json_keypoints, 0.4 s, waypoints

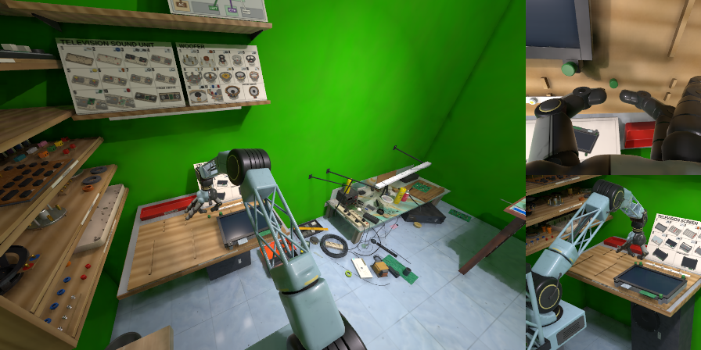R 886 152 64, 0 9 -100, 1 100 9, 19, tips 0 -23 157, 30 123 159, 0 20 160, -30 124 157. Base. Camera 22 167 838, 77 -34 -54, -40 -91 0
{"arm": {"points": [885.3, 141.7, 183.7, 885.7, 132.5, 62.5, 885.9, 171.8, 65.9], "thumb": [0.0, -22.8, 157.4], "index": [30.3, 122.9, 158.7], "middle": [0.0, 20.0, 160.1], "ring": [-30.3, 124.3, 157.0]}, "base": [0.0, 0.0, 0.000]}

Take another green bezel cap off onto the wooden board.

{"arm": {"points": [845.8, 91.0, 222.9, 845.8, 81.5, 101.6, 846.0, 121.6, 105.1], "thumb": [0.0, -22.3, 158.0], "index": [30.3, 125.0, 156.7], "middle": [0.0, 20.2, 160.4], "ring": [-30.3, 124.4, 156.9]}}
